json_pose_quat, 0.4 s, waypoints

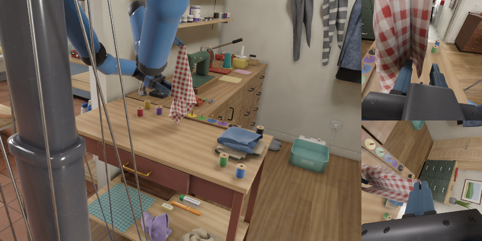R 591 26 1226, 62 -56 -56, 47 -31 83, 2. L 549 37 1021, -12 -96 -26, -99 13 0, 36. Base. Camera -492 -530 1419, 82 40 -42, 46 -88 7
{"right": {"position": [0.591, 0.026, 1.226], "rotation": [0.439, 0.790, 0.393, 0.172], "gripper": 0.002}, "left": {"position": [0.549, 0.037, 1.021], "rotation": [0.455, 0.525, -0.596, 0.402], "gripper": 0.036}, "base": [0.000, 0.000, 0.000]}

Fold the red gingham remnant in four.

{"right": {"position": [0.591, 0.027, 1.226], "gripper": 0.000}, "left": {"position": [0.547, 0.020, 1.018], "rotation": [0.455, 0.525, -0.596, 0.403]}}
